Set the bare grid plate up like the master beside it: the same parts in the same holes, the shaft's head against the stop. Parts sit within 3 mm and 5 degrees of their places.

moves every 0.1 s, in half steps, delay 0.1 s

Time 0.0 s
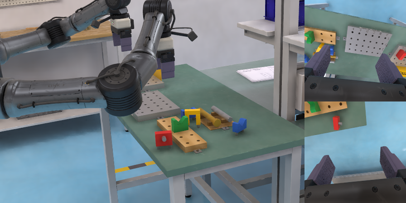C520 R498602589501600502536502407094e474589521 L461601683501600503463498593094e392589710

hold
B501500496
B504500487
B508500474
B512500460
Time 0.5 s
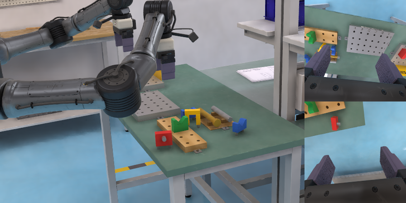C520 R499602586501600502534502406094e474589519 L464601681501600503466498594094e395589710

B516501449
B518502440
B520502433
B521503428
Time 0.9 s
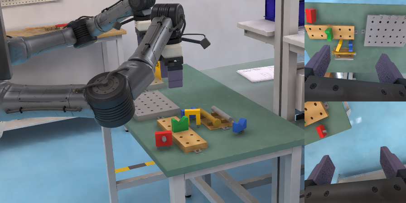C520 R505602564502600502518502402094e470589504 L487601663501600502482498598094e420589704

B521505426
B520506426
B519506429
B517507434
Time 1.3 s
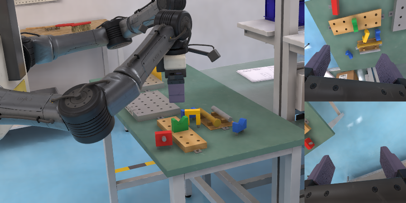C520 R507602535502600502495502400094e459589484 L511601635502600502504498600094e456589690

B514507441
B511506451
B509505462
B506503475
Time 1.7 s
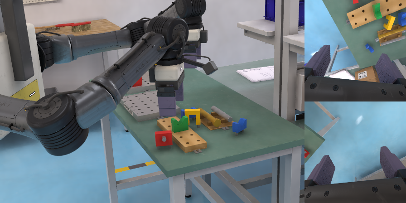C520 R503602514502600501478502402094e446589471 L524601612502600502521498598094e480589674

B502501488
hold
hold
hold
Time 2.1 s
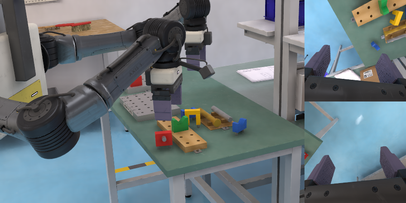C520 R502602510502600501475502403094e443589468 L526601608502600502524498597094e486589670

hold
hold
hold
L505508505500502500482
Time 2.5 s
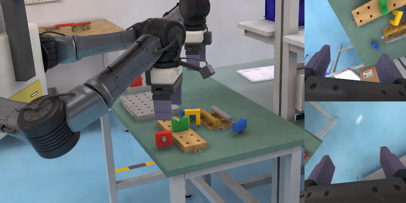C520 R502602510502600501475502403094e443589468 L526601608502600502524498597094e486589670

Re500498500 L513518510500506500500e495496511
Re498498500 L525534519500510500500e493488521
L536548530500514500500e489484526
L545564539500518500500e489490526
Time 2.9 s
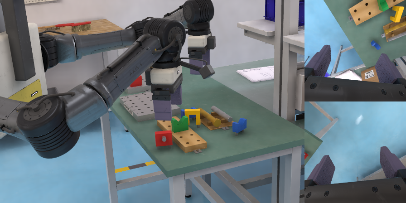C520 R502601510502600501475502403094e443589468 L530607611502600501530498595088e485588672

L550572542500520500500e492506519
L554574544500522500500e499524508
L558576541500522498500e502526500
L556578541500522498500
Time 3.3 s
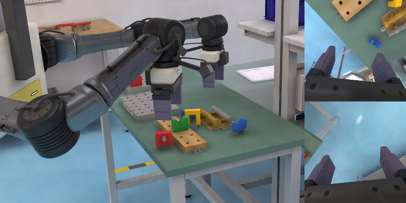C520 R502601510502600501475502403094e443589468 L540620619502600501542498591076e484589676

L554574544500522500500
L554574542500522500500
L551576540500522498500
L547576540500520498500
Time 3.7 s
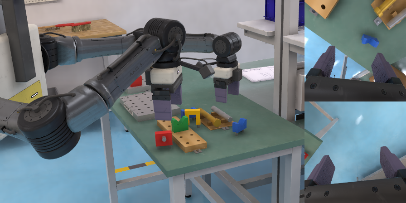C520 R502602510502600501475502403094e443590468 L554639629502600500559498581076e485596674

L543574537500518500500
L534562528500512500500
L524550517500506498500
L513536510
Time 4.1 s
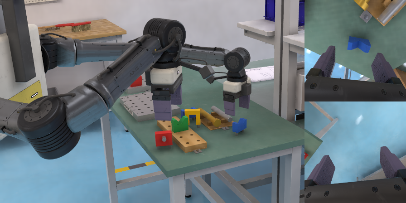C520 R502602510502600501475502403094e443590468 L562653636502600500567499574076e486602668

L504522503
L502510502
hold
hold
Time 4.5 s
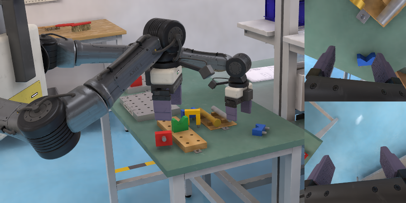C520 R502602510502600501475502403094e443590468 L563658637503600500568498574076e486605666

hold
L502500500500498498500
L506502499498496496500
L514502498493492491500
L522500499490488485500
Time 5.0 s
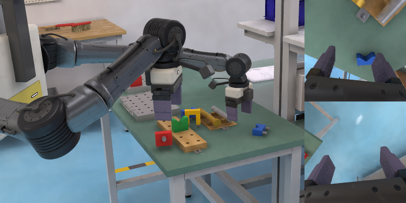C520 R502602510502600501475502403094e443590468 L564658637504600499567498575076e486605666

L528500500488486481500
L530502500485484480500
L532504500485482478500
L532506500485480478500
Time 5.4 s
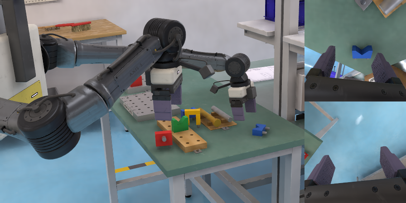C520 R502602510502600501475502403094e443590468 L570658637518598491558497581076e485607668

L532506500485482478500
L528506500487484479500
L524510501490486483500
L518512500493490489500
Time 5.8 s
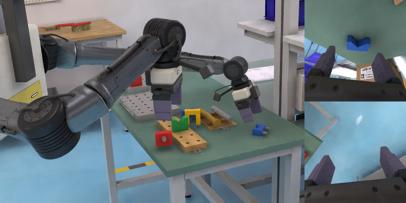C520 R502602510502600501475502403094e443590468 L577660637535592485546498589076e484610670

L512516498
L508516499
L504510499500500498500
L500502500
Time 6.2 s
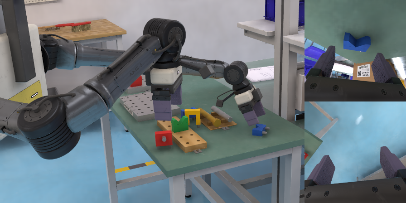C520 R502602510502600501475502403094e443590468 L580662637540590483542498591076e484612669

hold
hold
L502510500
L502522502
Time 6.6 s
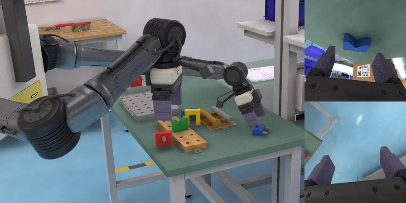C520 R502602510502600501475502403094e443590468 L580663637541590483542498591076e484612669

L498534500
L496538499
L498530500
L502518502
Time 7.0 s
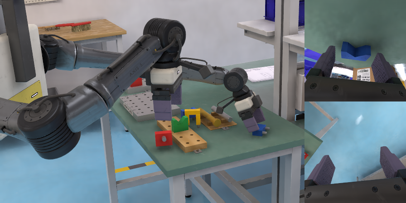C520 R502602510502600501475502403094e443590468 L580670637541590483542498591076e484615667

L502508502
hold
hold
L500500500500500500468
hold
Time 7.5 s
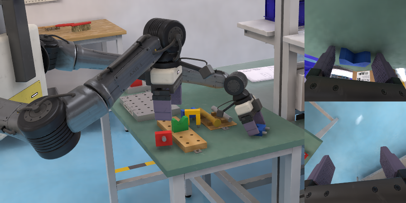C520 R502602510502600501475502403094e443590468 L580672638541590483542498591076e484616666

hold
hold
hold
hold
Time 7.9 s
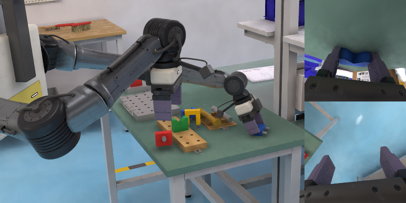C520 R502602510502600501475502403094e443590468 L580672638541590483542498591056e484616666

hold
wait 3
L500490500
L500476500
L496452502498496502500e499472520
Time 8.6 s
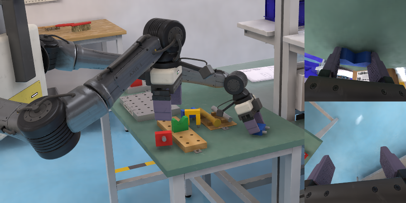C520 R502602510502600501475502403094e443590468 L580671637541590483542498591055e484616666

L489432507495492507500e496460533
L475424513488486514500e491464543
L464432519482478518500
L457444524480474521500
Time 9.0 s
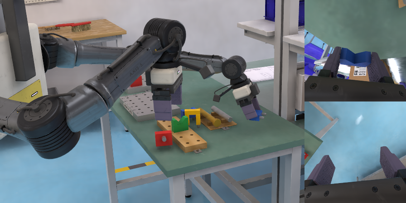C520 R502602510502600501475502403094e443589468 L576657639536591481533507594055e483609673

L455458528480476521500
L453468530480476521500
L454474532480474521500
L450482535480474521500
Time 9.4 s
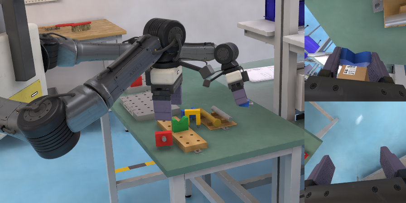C520 R502602510502600501475502403094e443589468 L566648646527593474513524596055e478606685

L448486535480476521500
L446490533480476521500
L446494533481474523500
L446498535480474521500e462496549
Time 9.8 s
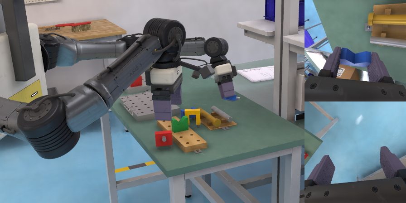C520 R502602510502600501475502403094e443589468 L554645653518592465490538592055e470606696

L446500535480474521500e458492550
L446502535482476520500
L448502533482476520500
L448502533480476521500
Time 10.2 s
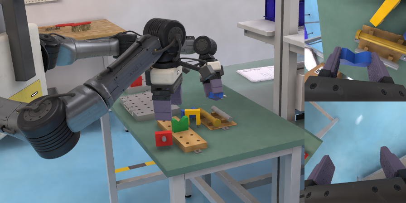C520 R502602510502600501475502403094e443589468 L544645660513589456469545584055e461605707

L446502533480474521500
L448500535480474521500
L450500537480476521500
L450500535482476518500
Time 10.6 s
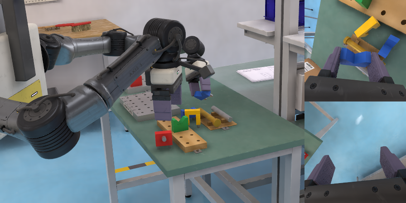C520 R502602510502600501475502403094e443589468 L530646668509583445444550566055e450604716

L450498533482476518500
L450500535480476521500
L450500535480474521500
L450500533482474520500
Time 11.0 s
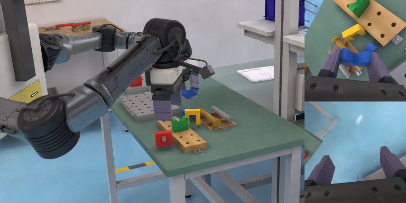C520 R502602510502600501475502403094e443589468 L519646675508575435426548547055e438599723

L450500533482476520500
L448502533480476519500
L448502533480476519500
L448500535482474520500
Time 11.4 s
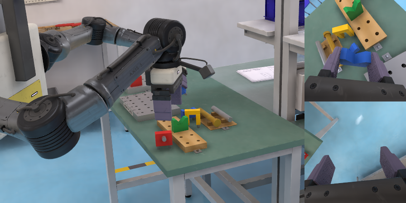C520 R502602510502600501475502403094e443589468 L509646681510568428414542527055e427592728

L448500535482474520500
L450500535480476521500
L452502532480476519500e459476507
L456502532484478516500e457490508
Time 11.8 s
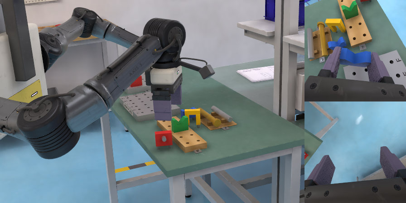C520 R502602510502600501475502403094e443589468 L496646689516558420404529501055e417583731

L461502529486482516500e453506508
L461504527486482516500e449520509
L459506529484478518500e440526508
L452510532482478518500e438528506
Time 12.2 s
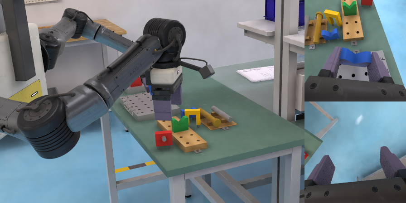C520 R502602510502600501475502403094e443589468 L487647695522551417403516483055e407584733

L448516533484480516500e438528504
L450520533488482514500e442524501
L455526530491486511500e456520500
Re502504502 L463530525495492507500e469518498
